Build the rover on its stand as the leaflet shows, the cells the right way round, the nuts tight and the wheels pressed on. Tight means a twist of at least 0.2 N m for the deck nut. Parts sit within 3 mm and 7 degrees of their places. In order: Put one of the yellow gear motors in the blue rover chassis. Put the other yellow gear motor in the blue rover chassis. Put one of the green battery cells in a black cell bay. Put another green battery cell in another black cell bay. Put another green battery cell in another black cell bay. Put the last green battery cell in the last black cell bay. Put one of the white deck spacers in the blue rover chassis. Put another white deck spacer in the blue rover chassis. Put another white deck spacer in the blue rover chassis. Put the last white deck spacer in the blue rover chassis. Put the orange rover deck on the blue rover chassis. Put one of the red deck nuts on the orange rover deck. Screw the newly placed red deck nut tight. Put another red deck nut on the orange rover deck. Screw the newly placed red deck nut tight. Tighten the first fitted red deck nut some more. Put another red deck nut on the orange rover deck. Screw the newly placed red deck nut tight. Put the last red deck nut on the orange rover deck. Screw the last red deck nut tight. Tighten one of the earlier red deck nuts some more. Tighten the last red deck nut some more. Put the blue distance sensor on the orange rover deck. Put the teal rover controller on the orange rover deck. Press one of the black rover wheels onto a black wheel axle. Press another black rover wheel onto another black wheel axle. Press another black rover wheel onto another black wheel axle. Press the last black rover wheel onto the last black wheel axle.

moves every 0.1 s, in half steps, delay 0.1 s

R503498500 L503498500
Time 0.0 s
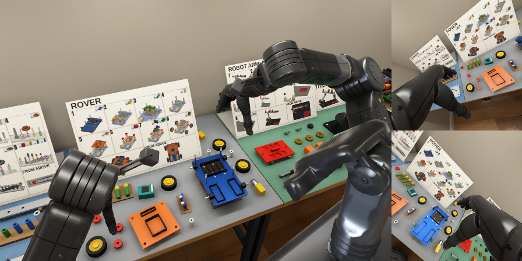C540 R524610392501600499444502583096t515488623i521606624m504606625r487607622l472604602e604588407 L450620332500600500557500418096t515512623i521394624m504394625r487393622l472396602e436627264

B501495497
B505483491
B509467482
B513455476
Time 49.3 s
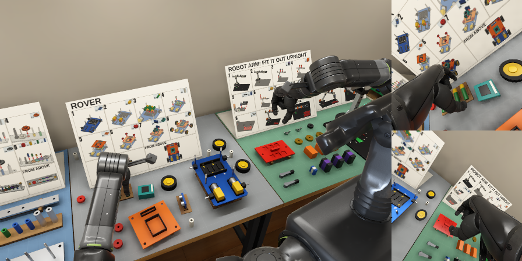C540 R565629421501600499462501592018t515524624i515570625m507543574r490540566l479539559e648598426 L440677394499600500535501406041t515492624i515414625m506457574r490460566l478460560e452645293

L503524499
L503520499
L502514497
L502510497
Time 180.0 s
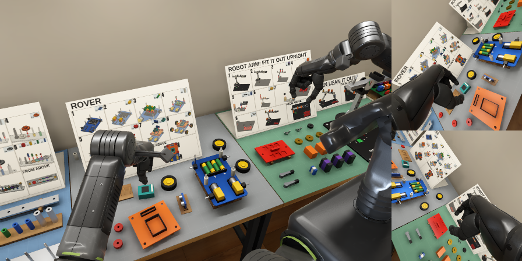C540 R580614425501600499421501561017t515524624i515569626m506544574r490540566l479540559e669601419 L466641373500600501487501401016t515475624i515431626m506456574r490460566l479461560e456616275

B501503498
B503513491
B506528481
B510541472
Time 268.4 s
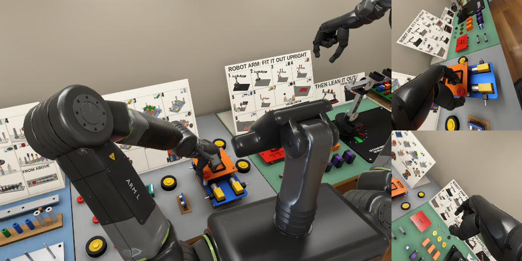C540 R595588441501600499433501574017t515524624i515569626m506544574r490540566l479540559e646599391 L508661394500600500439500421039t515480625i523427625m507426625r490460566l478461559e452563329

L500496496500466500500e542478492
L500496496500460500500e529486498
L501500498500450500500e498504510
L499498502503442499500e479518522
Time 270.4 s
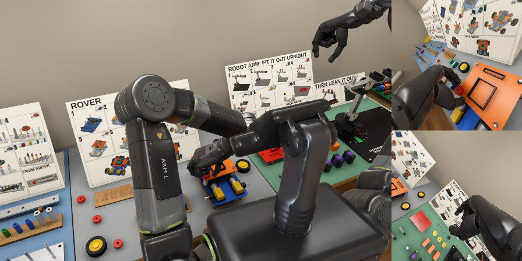C540 R595588441501600499433501574017t515524624i515569626m506544574r490540566l479540559e646599391 L506663393499600500600501494039t515480625i523427625m507426625r490460566l478461559e473576360

hold
Lt500495500i500503500m500504500
Lt500494500i500504500m500505500
Lt500494500i500504500m500505500
Lt500494500i500504500m500506500
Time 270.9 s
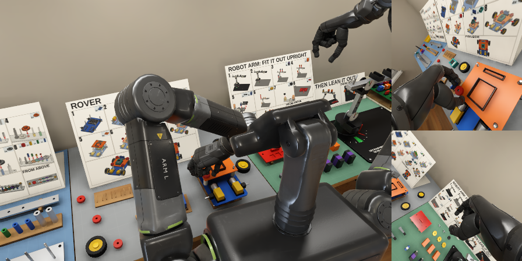C540 R595588441501600499433501574017t515524624i515569626m506544574r490540566l479540559e646599391 L506663393499600500600501494033t515477625i523429625m507429625r490460566l478461559e473576360

Lt500495500i500504500m500505500
Lt500498500i500504500m500506500
Lt500500499i500504500m500506499
Li500504500m500506500
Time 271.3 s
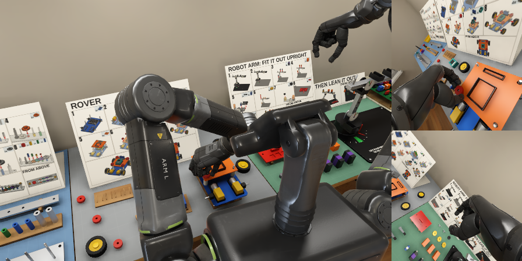C540 R595588441501600499433501574017t515524624i515569626m506544574r490540566l479540559e646599391 L506663393499600500600501494023t515473625i523434625m507436626r490460566l478461559e473576360

Li500504500m500500499
Li500504500
Li500504500
Li500505500
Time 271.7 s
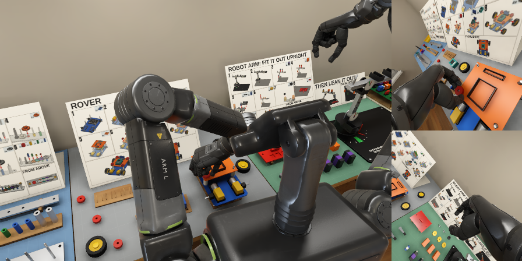C540 R595588441501600499433501574017t515524624i515569626m506544574r490540566l479540559e646599391 L506663393499600500600501494021t515474624i523438625m507437625r490460566l478461559e473576360

Lt500497500i500501500m499501500
Lt501493499i500502499m499503499r500500498l501499499
L499498497500502500500t501491498i499503498m499504499r500500497l501499497
L499498497500508500500t501491498i499504498m500504499
L499498497500518500500r500500497
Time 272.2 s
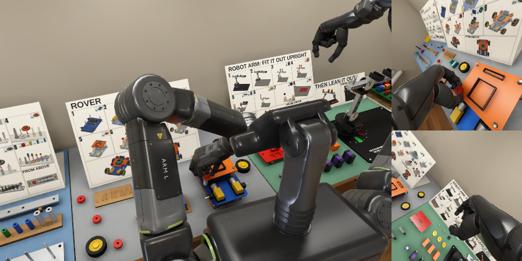C540 R595588441501600499433501574017t515524624i515569626m506544574r490540566l479540559e646599391 L506663393499600500600501494019t515472624i524440625m506437625r490460564l479461558e473576360

L499498497500532500500i499505499r500500497l500500498e491492490
L499498497500546500500l500500498
L499500497501560498500r500500497l500500498
L499500497501570498500t499492498l500499498
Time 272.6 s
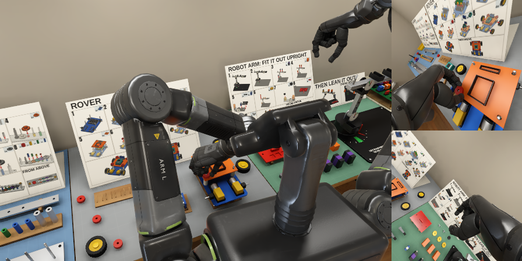C540 R595588441501600499433501574017t515524624i515569626m506544574r490540566l479540559e646599391 L506663393499600500597501474018t516472624i523440625m506438625r490460561l479460555e471575359

L499500497500576500500r500499497l500499498
L499498497500578500500t499491498m500503499l500499498e444500472
L499498497500578500500t499490498m500504499l500499498
L499498497500580500500t499489497i499506498r499499498
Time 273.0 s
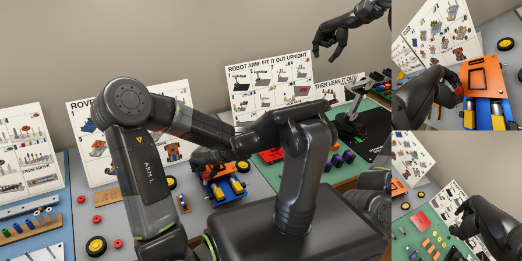C540 R595588441501600499433501574017t515524624i515569626m506544574r490540566l479540559e646599391 L506663394499600500573501432018t516472624i523440625m506438625r490459558l479459553e461575355

L500498496500578500500t499488497e424520469
L500498496501578498500r499499499
L498498495501578498500t499489497r500498499
L498498495500578500500m500505498e421538459
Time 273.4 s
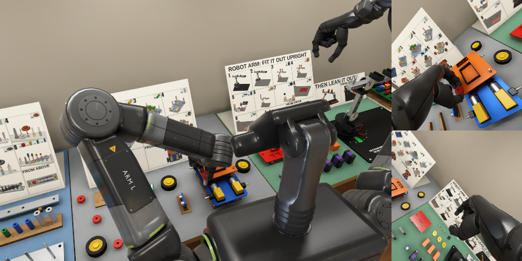C540 R595588441501600499433501574017t515524624i515569626m506544574r490540566l479540559e646599391 L507663394499600500528500404018t515472624i523440625m506438625r490458556l478458551e447579348

L497498497500578500500
L497498497500578500500e438538461
L496498499501578498500
L496498499501576498500
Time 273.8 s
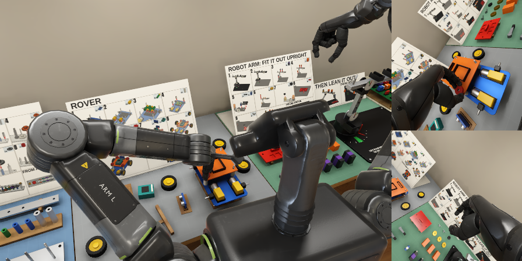C540 R595588441501600499433501574017t515524624i515569626m506544574r490540566l479540559e646599391 L507663394499600500475500403018t515471624i524439625m506438625r490457556l478458551e432586341

L496498499499576497500
L498498499498568499500
L498498499501542498500
L498498499501518498500
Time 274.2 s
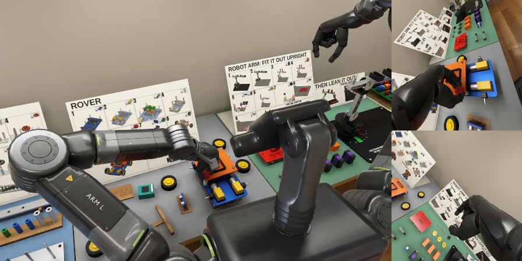C540 R595588441501600499433501574017t515524624i515569626m506544574r490540566l479540559e646599391 L508663393500600501431500427018t515471624i524439625m506438625r490457556l478458551e425594337

hold
hold
L498498499498504499500t498493498i499506498m500504498
L496498499497528501500i499505499m500503499
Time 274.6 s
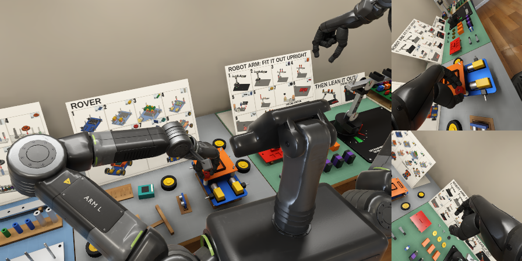C540 R595588441501600499433501574017t515524624i515569626m506544574r490540566l479540559e646599391 L508663393500600501426501433018t515471624i524439625m506438625r490457556l478458551e424596337

L496500499499556502500
L496498499500574500500t498491498i499506498m500504498
L496498499500578500500t498490498i499507498m500505498
L496500499500580500500
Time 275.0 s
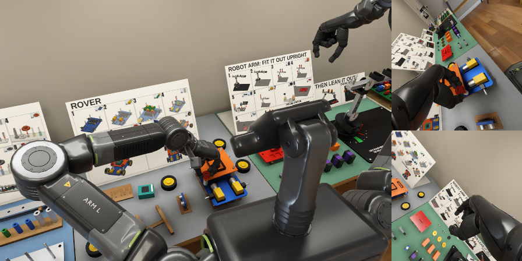C540 R595588441501600499433501574017t515524624i515569626m506544574r490540566l479540559e646599391 L508663393500600501409500459018t515472624i524439626m506438625r490457556l478458551e422604341

L498500499500580500500e519542550
L498500499498580499500i499508497
L498498499498580499500
L498498499498578499500e539522556
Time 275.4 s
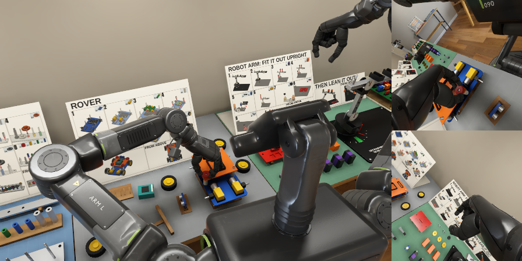C540 R595588441501600499433501574017t515524624i515569626m506544574r490540566l479540559e646599391 L508663393500600501401500510017t515471624i524439626m506438625r490457556l478458551e424613349

L498498499500578500500
L497498497500580500500
L497498497500580500500e553508552
L498498499500580500500
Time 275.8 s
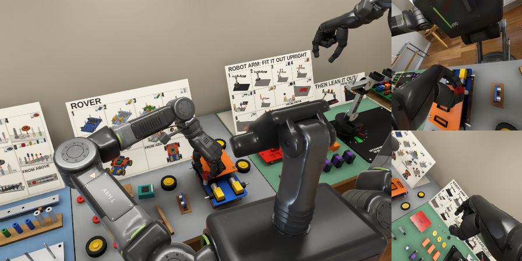C540 R595588441501600499433501574017t515524624i515569626m506544574r490540566l479540559e646599391 L508663392500600500419500559017t514471624i524440625m506438625r490457556l478458551e432618360

L498498499499580502500t501490497i498506498
L499498497499578502500e558502544
L501498498499580502500
L501498498500580500500e556480532
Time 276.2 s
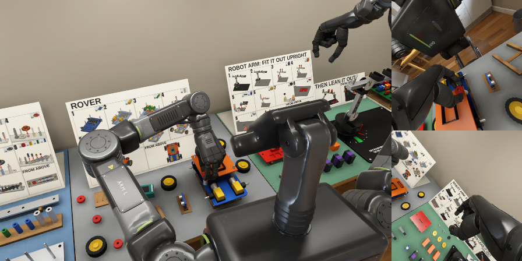C540 R595588441501600499433501574017t515524624i515569626m506544574r490540566l479540559e646599391 L507663392500600500460501592017t514471624i524440625m506438625r490457556l478458551e442619369

L501498498500576500500e553458523
L499498497502566501500e546450514
L499498497501554503500e539458509
L499498497499540502500e530470505
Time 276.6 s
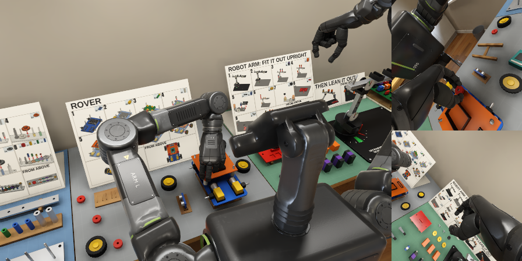C540 R595588441501600499433501574017t515524624i515569626m506544574r490540566l479540559e646599391 L507663392500600500509500600017t515471624i524439625m506438625r490457556l478458551e452613373

L499498497500526500500t500494499i499506499m500504499e521476502
L499496497500514500500t500493499
Li499506498
hold
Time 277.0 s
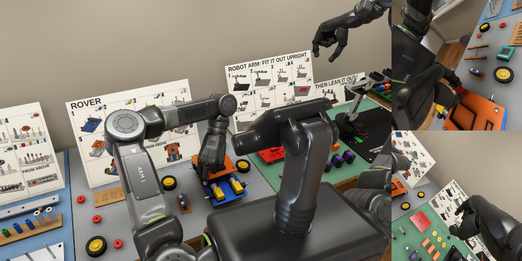C540 R595588441501600499433501574017t515524624i515569626m506544574r490540566l479540559e647598390 L507663392500600500529500596018t515472624i524439626m506438625r490457556l478458551e456608373

hold
hold
hold
Lt500494499i499504499m500502499
Lt500498500i500501500m500501500
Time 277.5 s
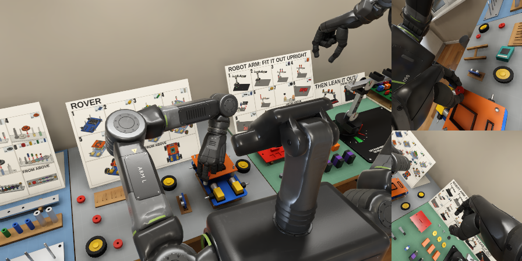C540 R595588441501600499433501574017t515524624i515569626m506544574r490540566l479540559e647598390 L507663392499600499530501595019t515473625i524439626m506438626r490457556l478458551e456608373

Lt500501500i500499500m500499500
Lt500501500i500499500m500499500
L499500497t500502500i500498500m500498500
Lt500503500i500498500m500497500
Lt500505500i500493500m500493500r500501501l500501501
Lt500507500i500490500m500490500r500501502l500501504
Lt500504500r500502506l500501503
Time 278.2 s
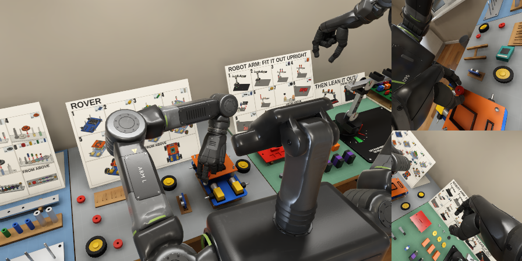C540 R595588441501600499433501574017t515524624i515569626m506544574r490540566l479540559e647598390 L507663392499600499530501595029t515477625i524434626m506432626r490457556l478459552e456608373

Lm500496500r500501504l501501506
Lr500501507l501501504
Lr500501505l501501504
Ll500500502
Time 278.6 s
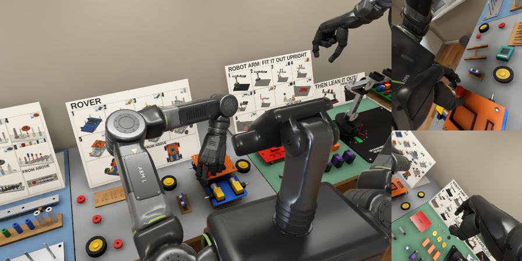C540 R595588441501600499433501574017t515524624i515569626m506544574r490540566l479540559e647598390 L507663392499600499530501595038t515480625i524427626m506426626r490459563l479461558e456608373

hold
Lr500500501l500500501
hold
L498498499500498500500
L498498499500492500500
L499498497501482498500
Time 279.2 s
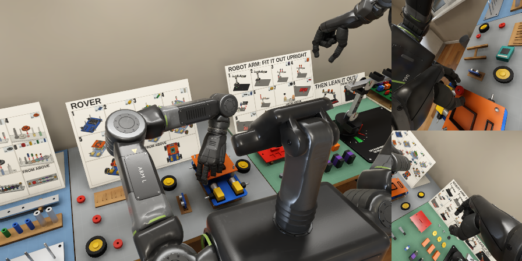C540 R595588441501600499433501574017t515524624i515569626m506544574r490540566l479540559e647598390 L507663392499600499529501596038t515480625i524427626m506426626r490460566l479461560e456608373

L500498496501468498500
L501496496500454500500e480498490
L501494498500438500500
L498492499502424501500e462492477
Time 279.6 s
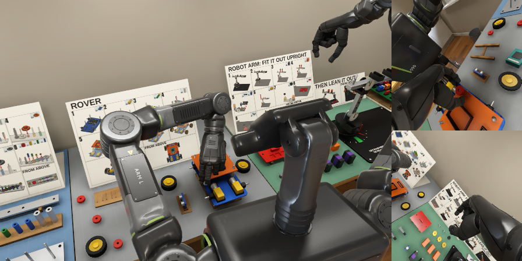C540 R595588441501600499433501574017t515524624i515569626m506544574r490540566l479540559e647599391 L507663392500600499506501600038t515480625i524427626m506426626r490460566l479461560e453608372

L496486499503412499500
L498486495501402498500e437484452
L498490495501396498500
L499492497500396500500e431504441
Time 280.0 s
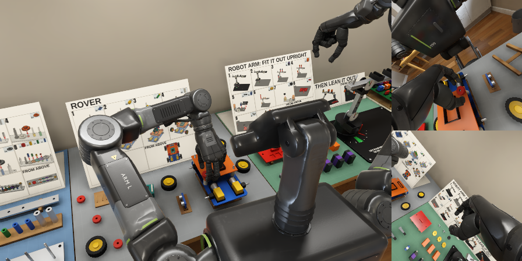C540 R595588441501600499433501574017t515524624i515569626m506544574r490540566l479540559e646599391 L507662392500600500455500589038t515480625i524427626m506426626r490460566l479461560e443606366

L501494498501396498500
L501496498501396498500e439492431
L499496497501396498500
L499496497503396499500e465454424
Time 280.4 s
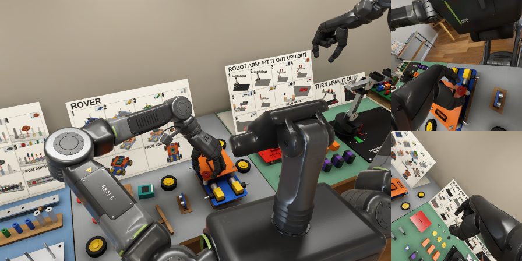C540 R595588441501600499433501574017t515524624i515569626m506544574r490540566l479540559e646599391 L508661393500600500405500530038t515480625i524427626m506426626r490460566l479461560e430606354

L500500496503394499500
L501498496503396499500e508410430
L501498496501402498500
L503496499500408500500e585356445
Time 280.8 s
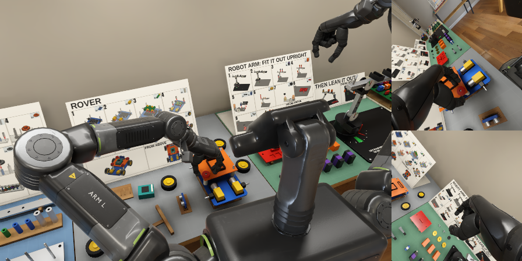C540 R595588441501600499433501574017t515524624i515569626m506544574r490540566l479540559e646599391 L508661393500600500408500461038t515480625i524427626m506426626r490460566l479461560e426594339

L501498498500424500500
L498498499502444501500
L499498497502458501500
L496498499500464500500e593438482
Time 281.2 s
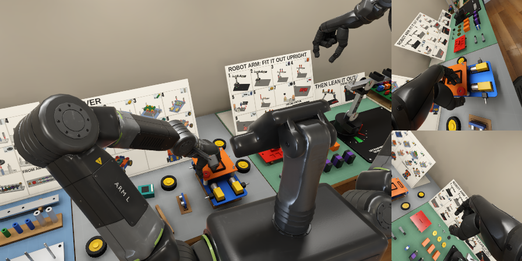C540 R595588441501600499433501574017t515524624i515569626m506544574r490540566l479540559e646599391 L508661394500600501435500424038t515480625i524427626m506426626r490460566l479461560e444569330

L496498499500464500500e569460488
L498498499500466500500e545476494
L499498497500460500500e530486499
L501498498500450500500e499502508
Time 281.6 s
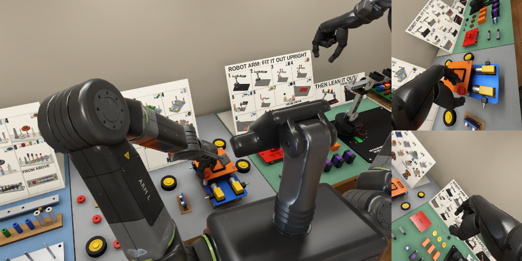C540 R595588441501600499433501574017t515524624i515569626m506544574r490540566l479540559e646599391 L507661394499600500455500411038t515480625i524427626m506426626r490460566l479461560e458560327

L499498497503442499500e479516520
L498498499503436499500e476524534
L497498501501422498500e489526551
L500500500500408500500e502534572
